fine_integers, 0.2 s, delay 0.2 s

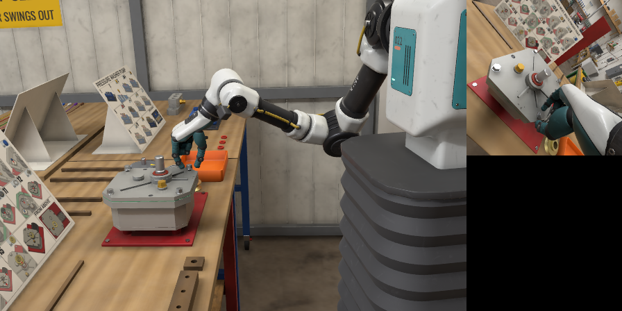R 452 -371 1021, 1 -15 -99, 100 0 1, 12, tips 15 28 124, 15 66 125, 7 44 73, -10 40 65, -22 39 59. Base. Camera 446 815 1442, -9 -94 -32, -99 11 -4
45184,-37076,102063,21379,21418,-1456,1215,1499,2784,12444,1504,6570,12542,656,4428,7255,-997,3960,6508,-2166,3920,5946,0,0,0

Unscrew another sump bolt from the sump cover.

45091,-37189,102073,29952,10795,2897,1232,1509,2762,12454,1485,6560,12540,652,4427,7337,-996,4053,6580,-2123,3919,5919,-5,-2,4
